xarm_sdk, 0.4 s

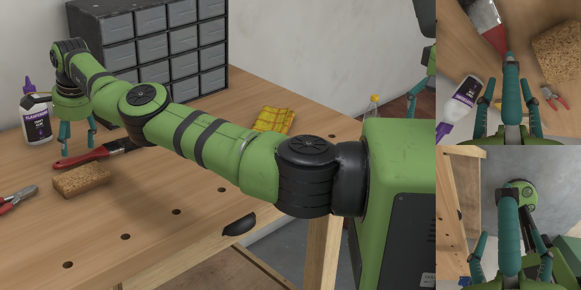R 412 -67 174, 0 0 -100, 0 -100 0, 102. L 462 701 59, 14 15 -98, -73 -65 -21, 59. Camera -580 271 686, 86 9 -51, 9 -100 -1
right.set_servo_cartesian([412.3, -67.1, 174.4, -180.0, -0.1, 0.0])
right.set_gripper_position(850)
left.set_servo_cartesian([462.0, 701.3, 59.1, -167.9, 1.1, -48.1])
left.set_gripper_position(489)

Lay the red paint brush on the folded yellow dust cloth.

right.set_servo_cartesian([412.4, -67.1, 173.5, -180.0, -0.1, 0.0])
left.set_servo_cartesian([461.3, 702.1, 20.7, -168.0, 1.1, -48.1])
